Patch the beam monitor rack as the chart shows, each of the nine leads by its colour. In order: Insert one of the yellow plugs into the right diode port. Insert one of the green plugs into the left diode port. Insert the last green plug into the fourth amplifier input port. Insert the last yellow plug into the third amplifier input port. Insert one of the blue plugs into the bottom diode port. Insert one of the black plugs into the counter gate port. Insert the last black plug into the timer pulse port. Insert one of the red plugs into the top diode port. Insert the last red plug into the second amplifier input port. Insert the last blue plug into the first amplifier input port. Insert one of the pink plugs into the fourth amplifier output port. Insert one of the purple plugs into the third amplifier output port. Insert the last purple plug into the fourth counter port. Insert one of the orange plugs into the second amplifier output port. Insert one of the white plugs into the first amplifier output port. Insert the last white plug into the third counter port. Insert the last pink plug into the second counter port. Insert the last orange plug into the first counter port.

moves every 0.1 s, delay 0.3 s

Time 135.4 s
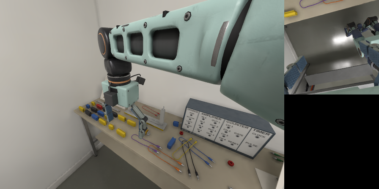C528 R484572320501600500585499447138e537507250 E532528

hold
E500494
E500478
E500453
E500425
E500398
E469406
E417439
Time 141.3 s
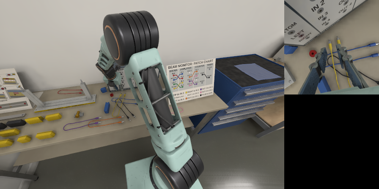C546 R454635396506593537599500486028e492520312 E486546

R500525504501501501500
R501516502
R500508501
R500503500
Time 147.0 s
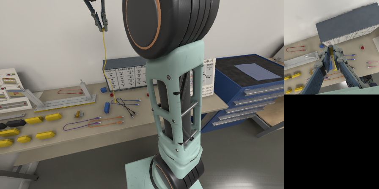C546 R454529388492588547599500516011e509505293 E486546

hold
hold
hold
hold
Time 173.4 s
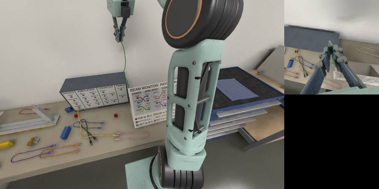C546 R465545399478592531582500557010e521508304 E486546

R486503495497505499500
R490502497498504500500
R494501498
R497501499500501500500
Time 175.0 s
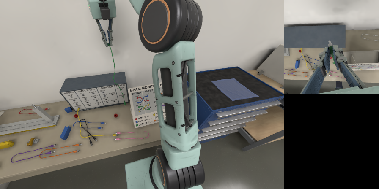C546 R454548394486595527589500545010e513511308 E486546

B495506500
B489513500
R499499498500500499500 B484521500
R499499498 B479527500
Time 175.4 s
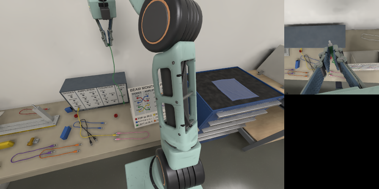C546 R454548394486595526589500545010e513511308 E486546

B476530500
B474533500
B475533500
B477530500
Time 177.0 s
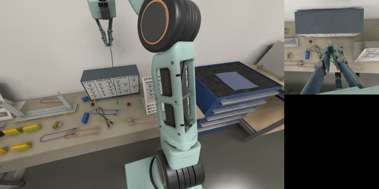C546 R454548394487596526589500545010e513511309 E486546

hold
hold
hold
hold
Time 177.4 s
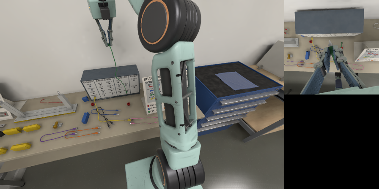C546 R454548394487596526589500545010e513511309 E486546

hold
hold
hold
hold
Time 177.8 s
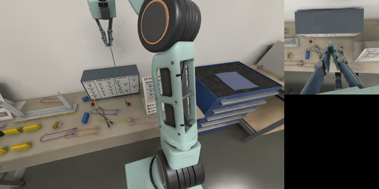C546 R454548394487596526589500545010e513511309 E486546

hold
hold
hold
hold
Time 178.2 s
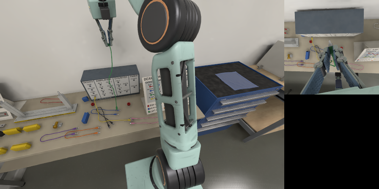C546 R454548394487596526589500545010e513511309 E486546

hold
R503501506499501500500
R507503511498502499500
R514506508497503498500
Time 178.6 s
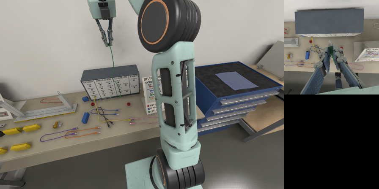C546 R454548394487596526589500545010e513511309 E486546

R520508498496503498500
R521508481495504498500
R517509469494505498500
R510510465494505497500
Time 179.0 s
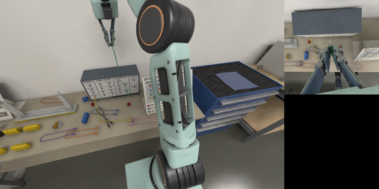C546 R458550396490597523591500542010e514513311 E486546

R505509470494505497500
R505510486493505497500
R508512502493505498500
R514519514493505498500
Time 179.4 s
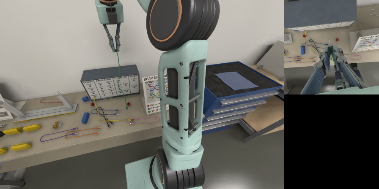C546 R464553386493598518593500537010e517508303 E486546

R517528518493505498500
R511542513493505498500
R499552508493504499500
R481553507495503499500
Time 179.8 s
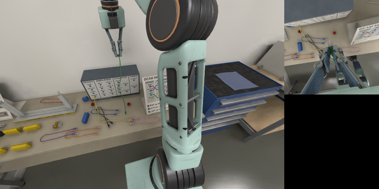C546 R469560386498600507596499529010e517511309 E486546

R465549509498502499500
R456548504503501500500
R454548497507500501500
R453546493509500502500e487502499
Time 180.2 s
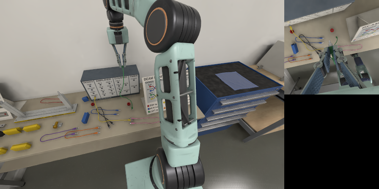C546 R468579389500600498597500523010e514515316 E486546

R451545492509500503500e485504500
R452545491509500503500
R452544489510500503500
R451545488511500504500
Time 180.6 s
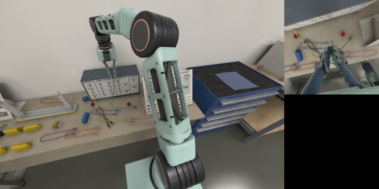C546 R446603388500600507597499522010e505521320 E486546

R452545489511500504500
R453545492511500503500
R452545494511499503500
R453544500509499503500
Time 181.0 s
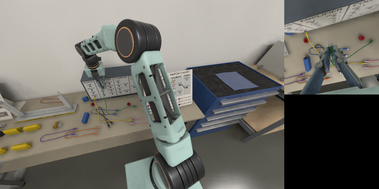C546 R428621384497598518597499522010e496523319 E486546

R459539507508500502500
R473528515506500502500
R485516518
R495504513
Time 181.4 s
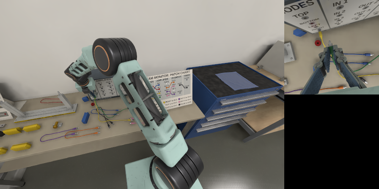C546 R406643382493594533597499523010e476537319 E486546

hold
R499499501
hold
hold
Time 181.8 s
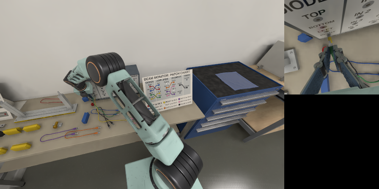C546 R400649387492593537597500523010e472542321 E486546

R499500504
R498499508
R498500510
R498500510
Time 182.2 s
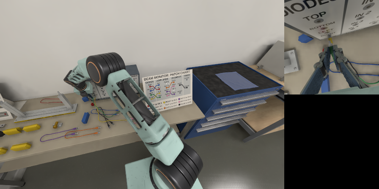C546 R400649387491593537597500523010e472543321 E486546

R498500509
R498500509
R498499509
R498499510
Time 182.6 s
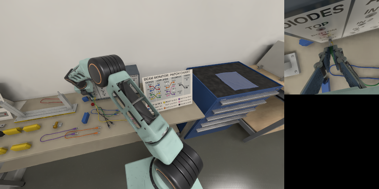C546 R399649391492593537597500523010e472545323 E486546

R498500511
R498502512
R498499511
R498496510
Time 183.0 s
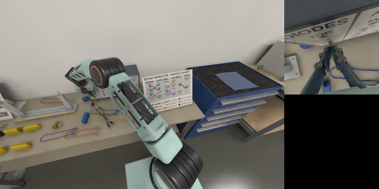C546 R398649394492593536597500523010e471548325 E486546

R498497509
R498499509
R499500507
R500499504
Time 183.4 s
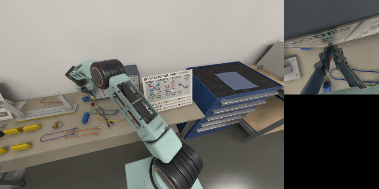C546 R397649395492593535597499523010e471550326 E486546

R500499501
R501499498
R501499497
hold
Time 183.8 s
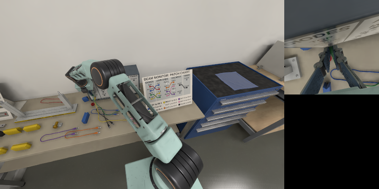C546 R397649395492593536597500523010e471549325 E486546

hold
R501499497499501500514
hold
hold
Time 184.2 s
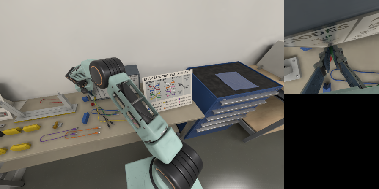C546 R398649395491592537597500523010e472548324 E486546

hold
hold
hold
hold
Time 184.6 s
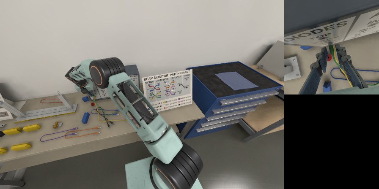C546 R398649394491593536597500522025e471548324 E486546

hold
R501493496500500500503
R503485490
R507480478500501500500e509475489
R514480469500505500500e512468482
R530485472500515500500
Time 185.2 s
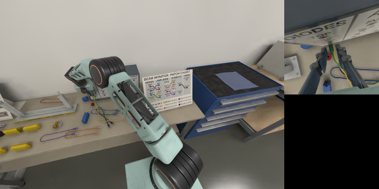C546 R398646392491593536597500522028e472545323 E486546

R544490479500524499500
R551494487499529499500
R552496493499532499500
R553498497499533499500
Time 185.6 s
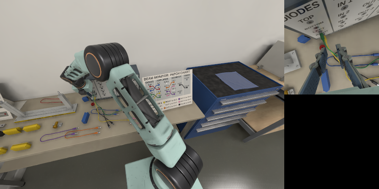C546 R410639381498592538600501503028e477531314 E486546

R552499499499532500500
R552499500499532500500
R552498501499532499500
R552499501499532499500
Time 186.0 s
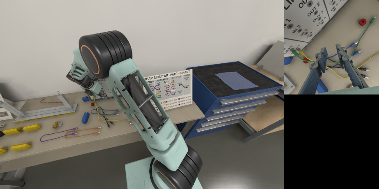C546 R430637379514593535593501462028e480526310 E486546

R551501501499531499500e510498507
R550502501499531499500e511499509
R547504501500529500500
R534510501500521500500
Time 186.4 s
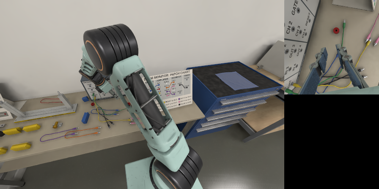C546 R453637380528593525565501424028e484523309 E486546

R519515500499512499500
R509512500
hold
R500499500501500500500
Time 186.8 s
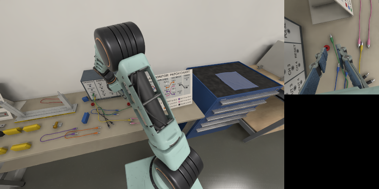C546 R469640380535593513533500406028e487523313 E486546

hold
hold
R507509503500504500500
R513521506500508500500
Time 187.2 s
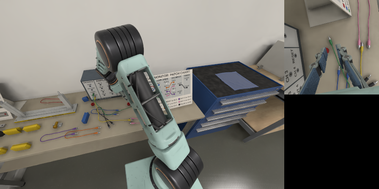C546 R471642380536593512531500405028e487524314 E486546

R517539509499510500500
R515550509500510500500
R513551506500507500500
R508543504
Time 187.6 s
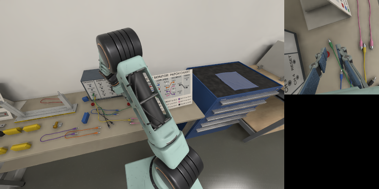C546 R475651383537593508521500402028e485529319 E486546

R505530502501501501500
R502517500
R501507499
hold
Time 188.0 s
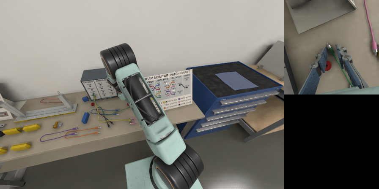C546 R480670385537593505515499401028e481540327 E486546

hold
R500502499
R500501500500500500490
R500500500500500500490
R500500499500500500490
R500500500500500500479
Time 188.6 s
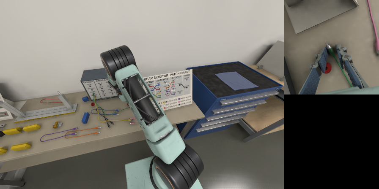C546 R480671385537593506514500401028e481541327 E486546

hold
hold
hold
hold
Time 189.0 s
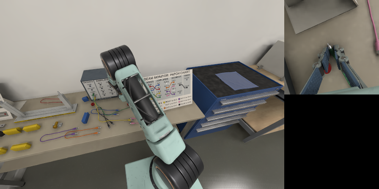C546 R480670385537593506514500401013e481541327 E486546

hold
hold
R500500500500500500517
hold
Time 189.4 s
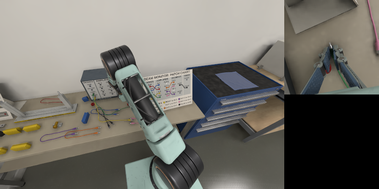C546 R480671385537593506514500401011e481541327 E486546

hold
hold
hold
hold
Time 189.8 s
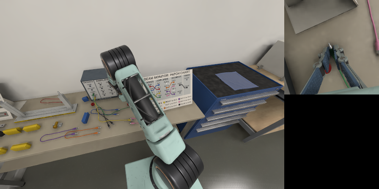C546 R480671385537593505514500401019e481541327 E486546

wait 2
R500498500
R500496500
R498497498
R497499497
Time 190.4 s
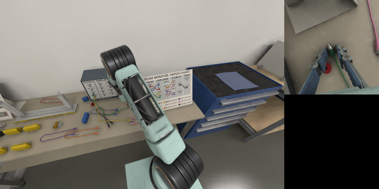C546 R480670385537593505514500401028e481540327 E486546

R497502498
R499504500
R500504500
hold
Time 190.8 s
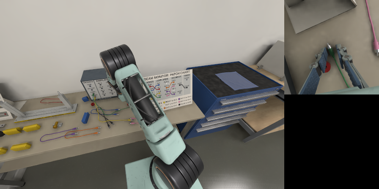C546 R479669384537593506514500401028e481540326 E486546

R500501500500500500490
R500501500500500500472
hold
hold
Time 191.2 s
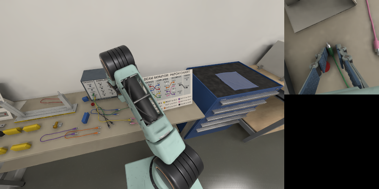C546 R479670384537593506514500401028e481541326 E486546

hold
hold
hold
hold
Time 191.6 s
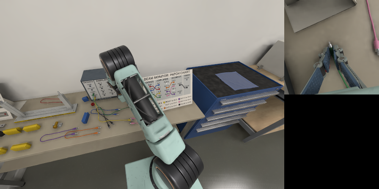C546 R479671384537593506514500401011e480541326 E486546

R501492498e505494499
R501482496
R502470493
R502461491499499499500
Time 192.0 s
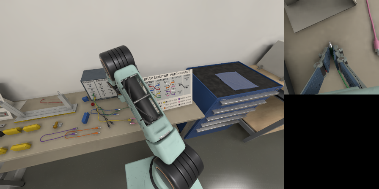C546 R479671384537593506514500401011e481541326 E486546

R496451493499496499500
R489449496499491500500
R478466499500482500500
R467486501500474499500
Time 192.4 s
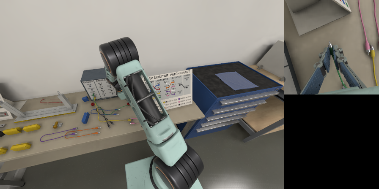C546 R479656381537593506516500401011e486529319 E486546

R461498501500470499500
R461500501500469500500
R462501501500469500500
R461503502501469500500e498500498
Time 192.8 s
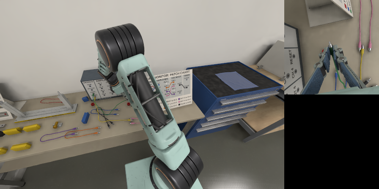C546 R470644380534593515539500408011e486524313 E486546

R461505502501469501500
R462505502500470501500
R462504503500470501500
R462504504500470500500
